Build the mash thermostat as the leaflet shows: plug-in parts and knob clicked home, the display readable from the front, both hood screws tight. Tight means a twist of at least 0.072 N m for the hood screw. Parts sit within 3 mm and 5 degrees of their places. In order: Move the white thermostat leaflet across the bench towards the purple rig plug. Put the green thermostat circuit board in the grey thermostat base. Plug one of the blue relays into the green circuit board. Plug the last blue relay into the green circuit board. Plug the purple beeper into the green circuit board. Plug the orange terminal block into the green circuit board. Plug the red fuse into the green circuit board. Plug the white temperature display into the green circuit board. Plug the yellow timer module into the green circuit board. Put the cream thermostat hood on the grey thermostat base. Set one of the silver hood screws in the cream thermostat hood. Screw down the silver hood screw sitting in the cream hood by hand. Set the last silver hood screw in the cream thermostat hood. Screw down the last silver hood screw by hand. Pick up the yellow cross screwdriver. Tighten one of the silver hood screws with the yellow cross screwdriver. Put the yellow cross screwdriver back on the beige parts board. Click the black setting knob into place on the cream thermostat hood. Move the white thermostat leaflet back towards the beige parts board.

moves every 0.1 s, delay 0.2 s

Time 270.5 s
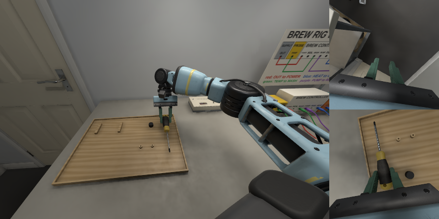C536 R500590350504591458401500490032e559541325 L337581258500600500409500458030e366537188 E475536

R503468508503499501500
R506470519508498503500
R511470532515496506500
R516469542520494508500
R519469545523493508500
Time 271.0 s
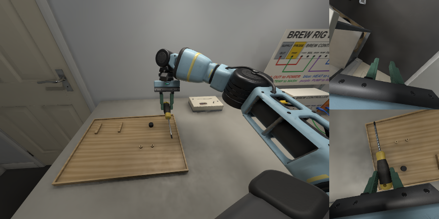C536 R502573358501595469401497486032e559532324 L337581258500600500409500457030e366537188 E475536

R520471543524493508500
R521472540523493509500
R523473538523493509500e534490494
R524475535523493509500e537493493
R525476533524493509500
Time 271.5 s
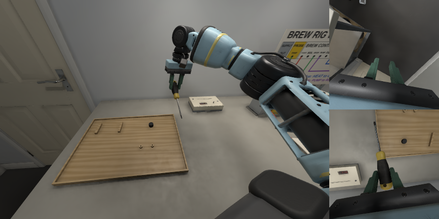C536 R512559379488599505405490472032e569525322 L337581258500600500409500458030e366537188 E475536

R527478531524493509500
R529482529523494508500
R530485527522494509500
R530487526522493509500
R532489525523493509500
